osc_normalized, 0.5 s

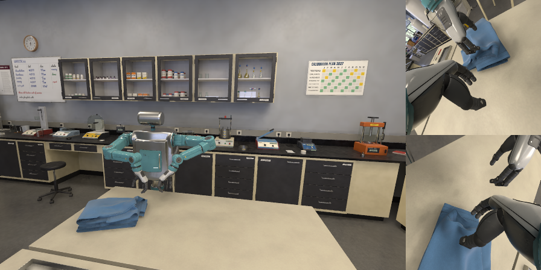R 447 48 170, -1 -46 -89, 1 89 -46, 64, tips 15 7 124, 21 86 126, 4 86 125. L 407 236 166, -6 7 -100, -66 74 10, 51, tips 15 -14 125, 21 -80 125, 4 -80 125. Base. Camera 1601 683 778, -97 -15 -18, -16 99 1

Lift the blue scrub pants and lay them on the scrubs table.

[-0.021, 0.040, -0.230, -0.090, 0.001, -0.002, -0.33, 0.000, 0.000, 0.000, 0.000, 0.000, 0.000, 0.000, 0.000, 0.000, 0.000, 0.000, 0.000, 0.000, 0.000, 0.000, -0.07, 0.000, 0.000, 0.000, 0.000, 0.000, 0.000, 0.000, 0.000, 0.000, 0.000, 0.000, 0.000]
